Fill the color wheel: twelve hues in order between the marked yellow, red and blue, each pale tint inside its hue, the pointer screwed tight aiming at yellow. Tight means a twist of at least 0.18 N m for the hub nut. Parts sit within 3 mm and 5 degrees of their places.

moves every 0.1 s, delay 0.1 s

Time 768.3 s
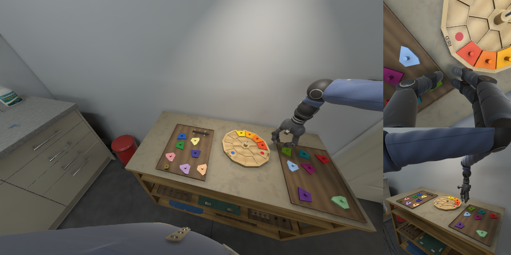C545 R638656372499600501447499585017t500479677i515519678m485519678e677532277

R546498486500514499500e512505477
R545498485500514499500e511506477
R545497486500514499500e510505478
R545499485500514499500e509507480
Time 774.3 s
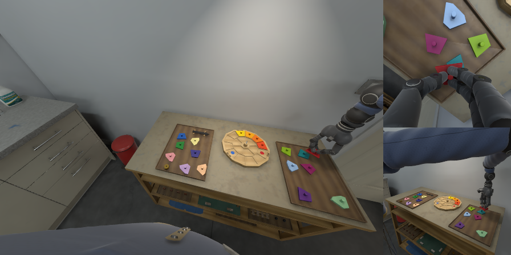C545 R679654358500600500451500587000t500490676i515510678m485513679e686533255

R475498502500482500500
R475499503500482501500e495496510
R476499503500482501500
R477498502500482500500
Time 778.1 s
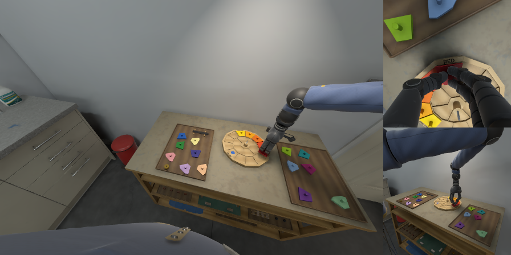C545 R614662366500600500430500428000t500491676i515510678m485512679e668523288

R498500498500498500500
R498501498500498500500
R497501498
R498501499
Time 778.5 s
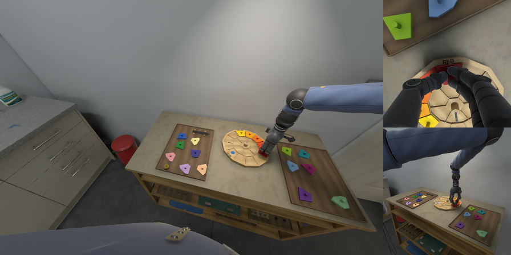C545 R613663366500600500432499427000t500491676i515510678m485512679e668524288

R498501500
R499502499
R499502499
R499502499
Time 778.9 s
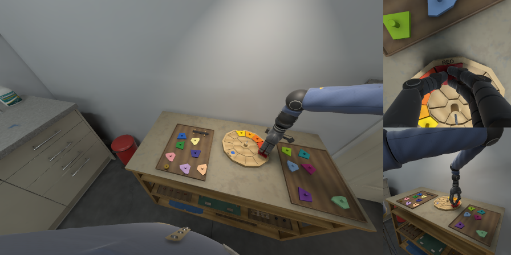C545 R613664366500600500432500427000t500490676i515510677m485512678e668524289

hold
R498500499t500504499
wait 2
Rt500503499i500499500m500498499
Rt500497499i500504500m500502499
Rt500491500i500508501m500506500
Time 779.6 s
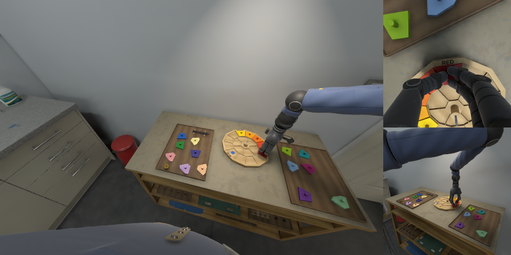C545 R613665366500600500432500427000t500490677i515510678m485512678e668525289

Rt500490500i500509501m500507500
Rt500491501i500508501
R499499500t500493500i500506500m500504500
Rt500495500
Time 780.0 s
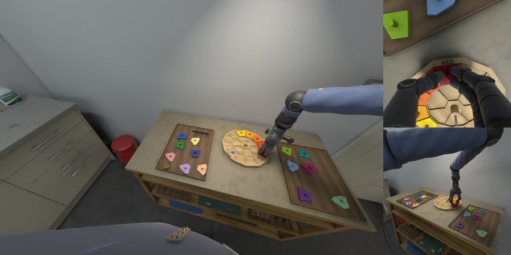C545 R613665365500600500432500427014t500481676i515517678m485518678e668525289

Ri500503500m500501500
R499498499i500501500
R499495499t500503499i500497499m500497499
R499490500t500506499i500495499m500496499
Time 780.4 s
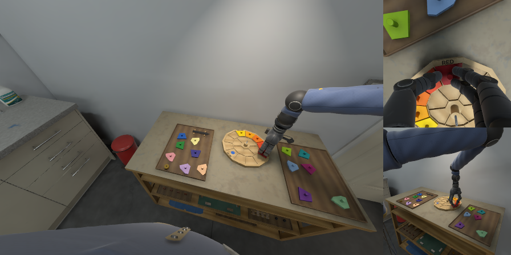C545 R613665365500600500432499427021t500477676i515521678m485519678e668525289

R499486500e498492499
R504483497500502499500t500498501i500501501m500501501
R512482492500506500500t500498501i500502501m500503501
R523484488500510500500t500498501
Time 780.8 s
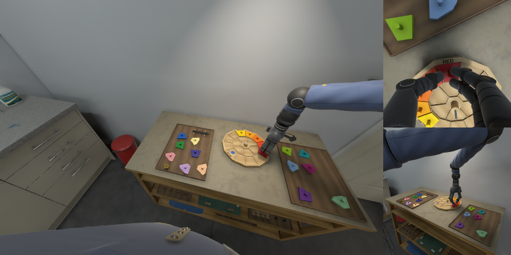C545 R614660365500600500431500427013t500481675i515517677m485516677e668521287

R534490485500514500500e521511470
R539495483500516500500e524521465
R542499481499517500500e522518465
R541500480499518500500e518511467
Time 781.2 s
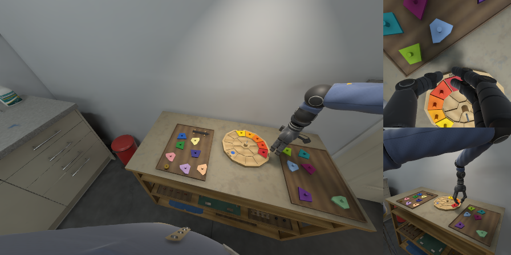C545 R628655360500600500418500442017t500479676i515519678m485519678e677524274

R540498481500518499500e516507468
R541498480500518499500e514508467
R542497480500518499500e513507467
R542498479500517499500e512508468
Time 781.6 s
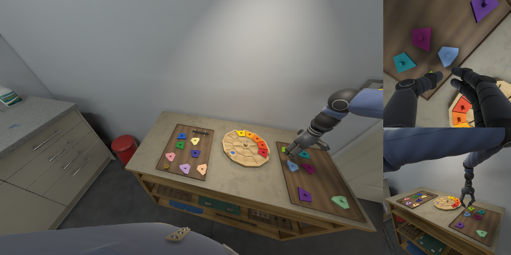C545 R646655351499600500406499466017t500479676i515519678m485519678e684527259

R541499480500517499500e511508470
R537504482500516500500e509510474
R531507485500514500500e506510481
R521510489500509499500
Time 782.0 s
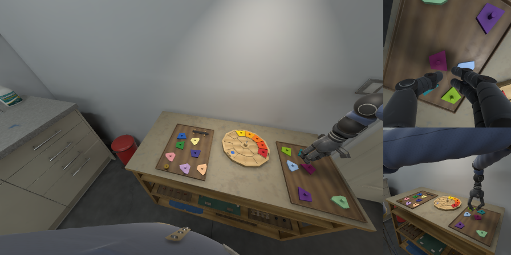C545 R664657343499600500400499492017t500479676i515519678m485519678e689531245

R509511495500504499500
R501510498
R498507499
hold
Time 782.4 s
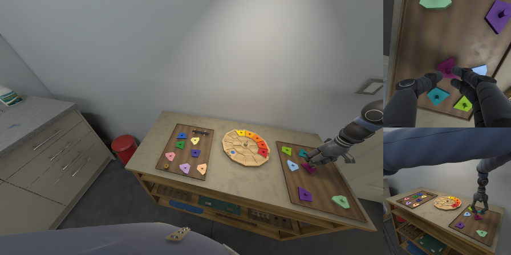C545 R670662340499600500400499500017t500479676i515519678m485519678e690534242

R499499499
hold
hold
hold
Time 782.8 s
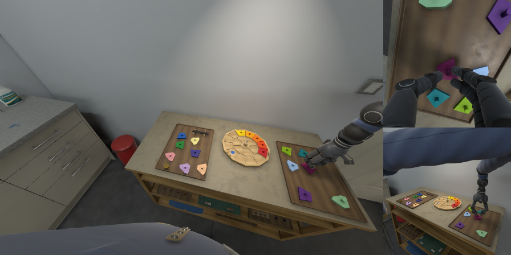C545 R671662340500600500400500500017t500479676i515519678m485519678e690534242

R498502501
R498506501500501500500
R498508500
R499508499
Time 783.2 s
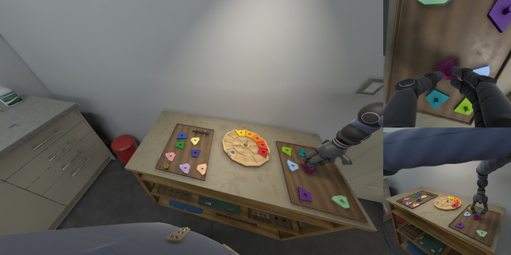C545 R670664341499600500400499501017t500479676i515519678m485519678e690535243

R499506499
R499504499
R499502500
hold
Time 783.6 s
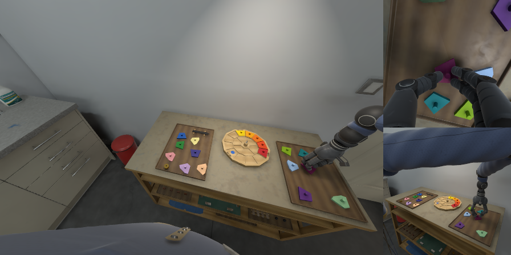C545 R670668340500600500400500501017t500479676i515519678m485519678e690536243

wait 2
Rt500504500i500495500m500495500
hold
Rt500504500i500495500m500495500
Rt500504500i500495500m500495500
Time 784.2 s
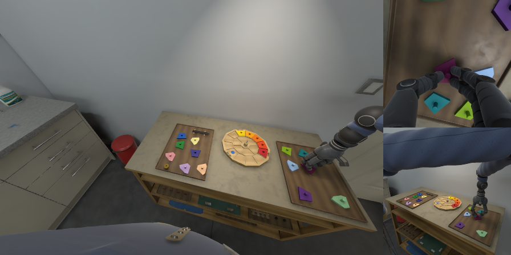C545 R670668341500600500400500501011t500482676i515516678m485516678e690536244

Rt500504500i500495500m500495500
Rt500499500i500495500m500495500
Rt500499500i500500499m500495500
Rt500503499i500498499m500499499
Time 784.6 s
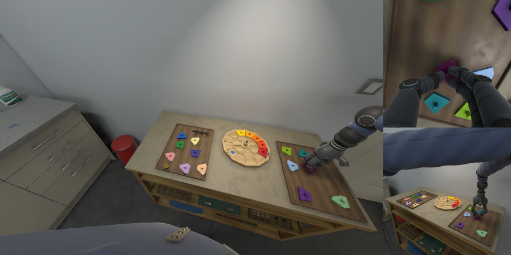C545 R670668341500600500400500501004t500484677i515511679m485510678e690536244

Rt500507498i500497498m500498498
Rt500506498
Ri500496499
hold
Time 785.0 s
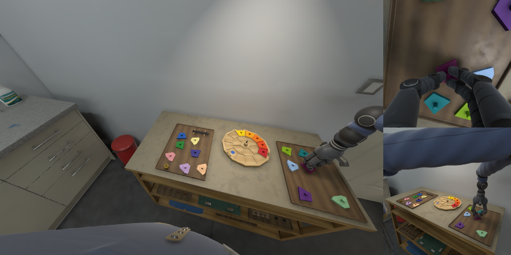C545 R670668341500600500400500501000t500487676i515511678m485508677e690536244

R499495499
R499490499
R499485499e499493500
R497481500500499499500
R495476501500497499500
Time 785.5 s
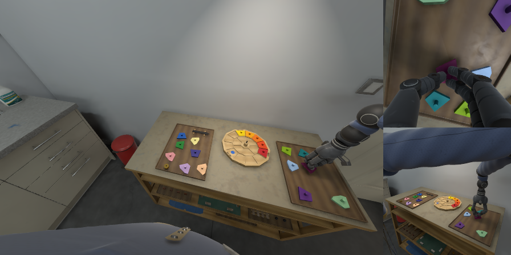C545 R670665340499600500400499501000t500487676i515511678m485508677e690535243

R491477502500494500500
R485481503499490500500
R480486504499486500500
R478489505500484500500
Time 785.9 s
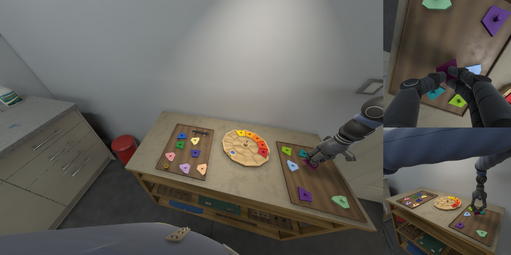C545 R667656341500600500400500492000t500487676i515511678m485508677e689531243

R477493505500483500500
R475496504500483500500e495494514
R474498504500483500500
R475498504500483500500
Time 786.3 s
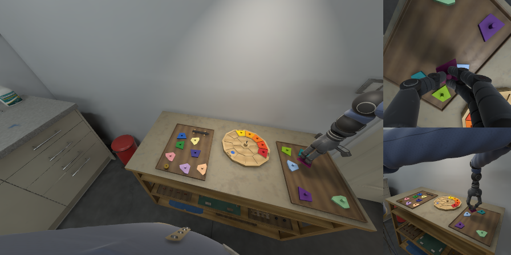C545 R656653344500600500407500464000t500487676i515511678m485508677e687527249

R476498504499482501500
R477499504499482501500
R477499505500483500500
R475499504501483500500e494496514
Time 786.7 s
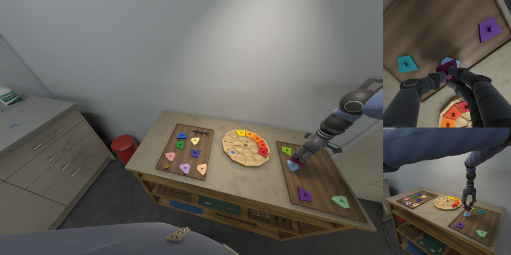C545 R646653346500600499420499440000t500487676i515511678m485508677e685526255

R475498504500482500500
R476498505500482500500
R477499505500483500500
R476500504500483501500
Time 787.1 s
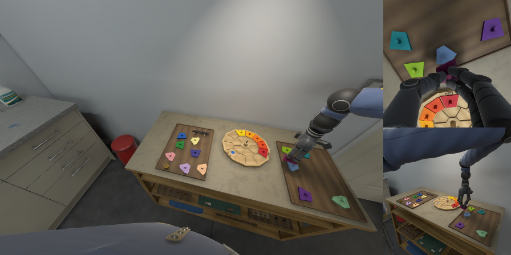C545 R636653348501600500439500421000t500487676i515511678m485508677e682523262

R475499504500482501500
R475499504500482500500
R475498505500483500500e491495518
R475498505500483500500e491494517
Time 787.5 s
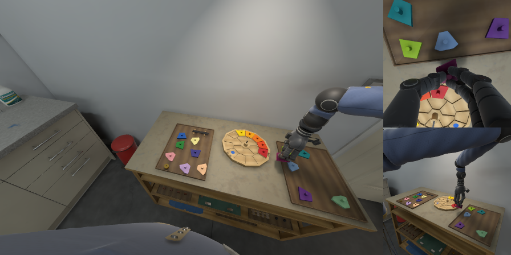C545 R627654350500600499459500409000t500487676i515511678m485508677e679522267

R475498504501482500500
R475499503500482500500
R476498504500483500500
R475499505500483500500
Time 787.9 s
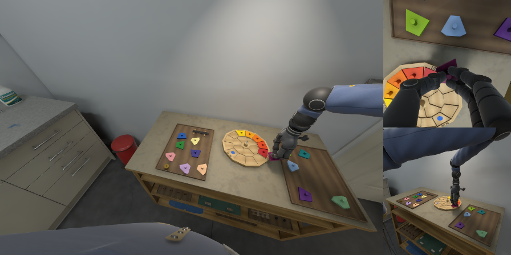C545 R617654352501600500485500401000t500487676i515511678m485508677e675520275

R475501505500483501500
R476502505500483501500e489498517
R479505505500484500500
R482507504501487500500
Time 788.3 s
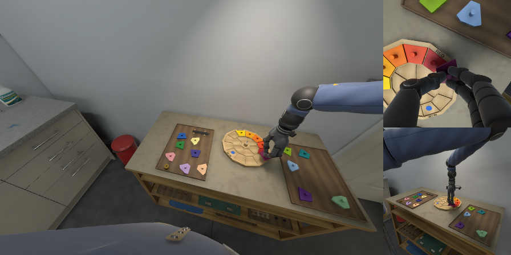C545 R607655354500600499511499401000t500487676i515511678m485508677e670519283

R487510502501491500500
R494512500
R498511499500499500500
R499507499
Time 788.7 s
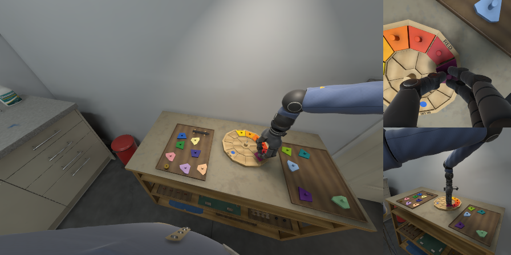C545 R602660355501600500525500403000t500487676i515511678m485508677e668520288

R499503500
hold
hold
hold
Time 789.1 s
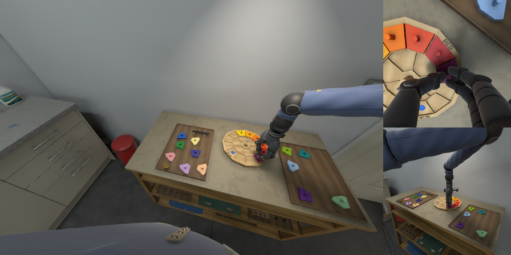C545 R602662355500600500525500403000t500487676i515511678m485508677e668522289

R499499499
R499500499
hold
R499500500
R499501500500501500500
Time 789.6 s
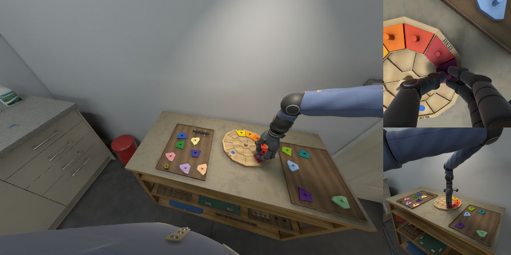C545 R602663355500600500525500403000t500487676i515511678m485508677e668523289

R498501499
R498501499
R499501499
R499501500
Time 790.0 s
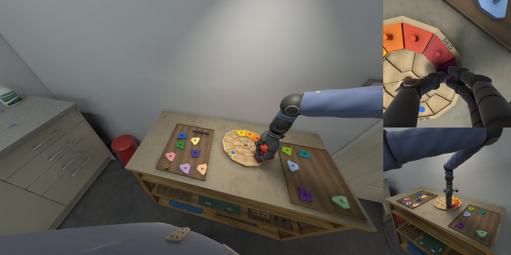C545 R602664355500600500524500403000t500487676i515511678m485508677e668523289

R499501500
hold
R499500499
hold
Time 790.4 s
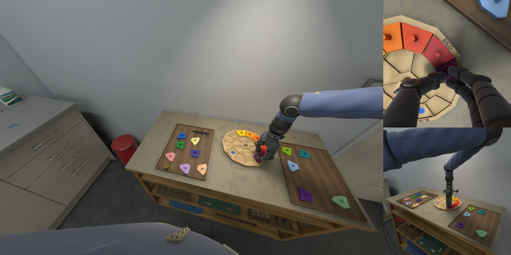C545 R602664355500600500524500403000t500487676i515511678m485508677e668524289

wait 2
Rt500502499i500498499m500501500
Rt500498500i500502500m500505501
Rt500494501i500507500m500509501
Rt500493501i500508500m500510501
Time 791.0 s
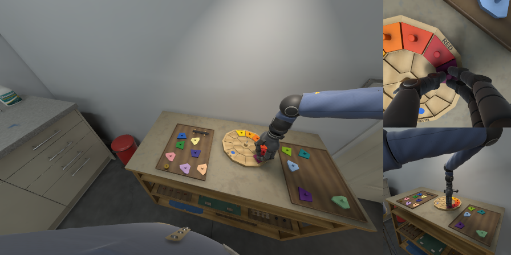C545 R602665355500600500524500403001t500486676i515511678m485509677e668524289

Rt500494501i500508501
Rt500495501i500504501
Ri500501500
Ri500501500
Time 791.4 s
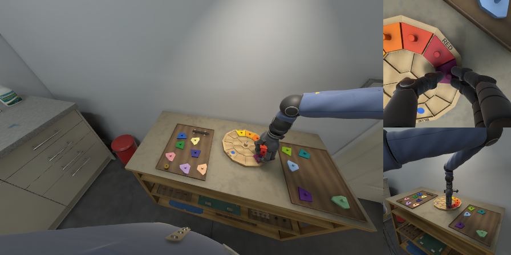C545 R602664355500600500524500403017t500479677i515519678m485519678e668524289

R499498500
R498496500
R498492499
R499487499t500501500
R501484496500502500500e502491494
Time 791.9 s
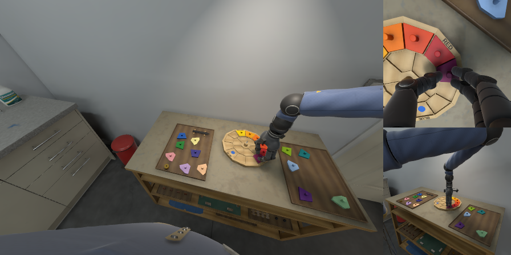C545 R602662355500600500524500403018t500478677i515519678m485519678e668523289

R503484492500507500500
R507487489500512500500
R510491486500515500500
R511493484500516500500
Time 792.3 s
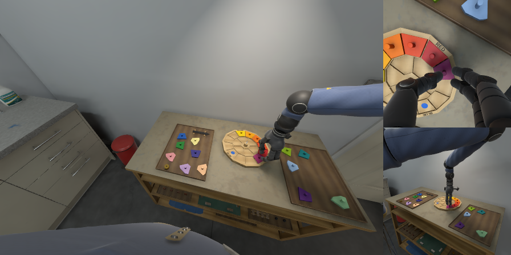C545 R605657351500600500508500400017t500479677i515519678m485519678e672520282

R510495483499516500500
R511497483499517499500
R511498483500517499500
R511498484500517500500e510503480
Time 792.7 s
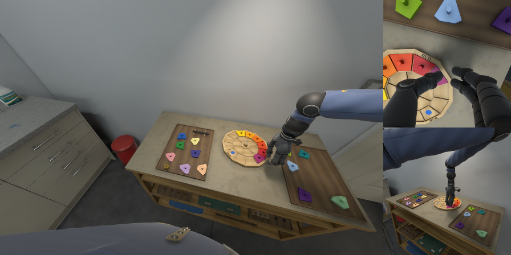C545 R609656345500600500486500401017t500479677i515519678m485519678e675521276

R512498484500517500500
R511498483500517500500
R511498483499518500500
R511499482499518500500
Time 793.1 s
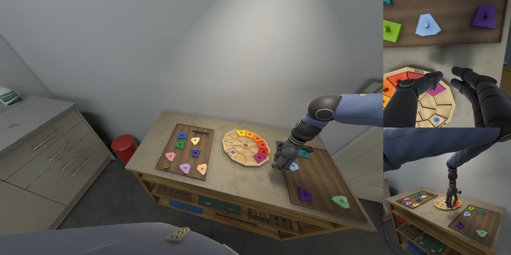C545 R615655338500600500461500408017t500479677i515519678m485519678e680522267

R511499482500517500500
R512499482500517499500e509504478
R512499482499517499500e509503479
R511499483499517500500e509505478
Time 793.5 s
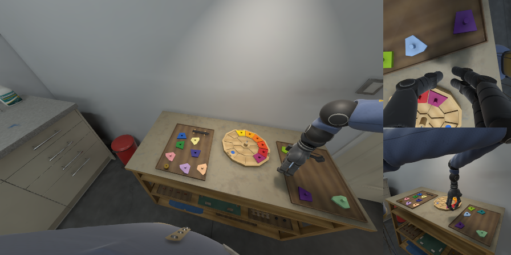C545 R621655329500600500435500424017t500479677i515519678m485519678e685524255

R511499484500518500500e509506477
R512499483500518500500
R511499483500517500500
R511499483500517499500
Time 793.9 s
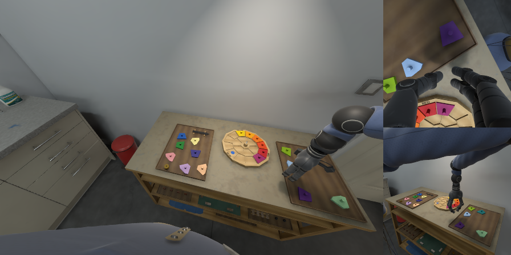C545 R626656323500600500419500441017t500479677i515519678m485519678e688527248

R511498483500517499500
R511498483500517500500
R511499483500517500500e505505475
R512499483499517500500
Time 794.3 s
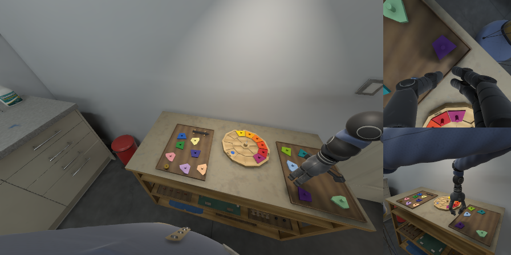C545 R632656316500600500407500464017t500479677i515519678m485519678e691530237

R511498483499517500500
R511499483500517500500
R511501483500517499500
R510503484500516499500
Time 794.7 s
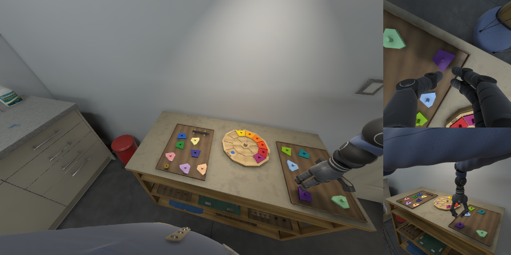C545 R637656309499600500401499490017t500479677i515519678m485519678e693532226

R509506486500514500500
R507508490499510500500
R504510495499505499500
R500510498e501503500
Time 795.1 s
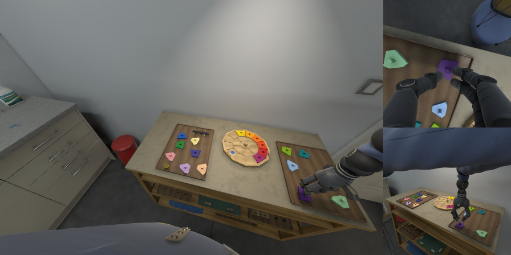C545 R641659304500600500400500508017t500479677i515519678m485519678e694536219

R499507499500500500500e500502499
R499502500
hold
R498499499
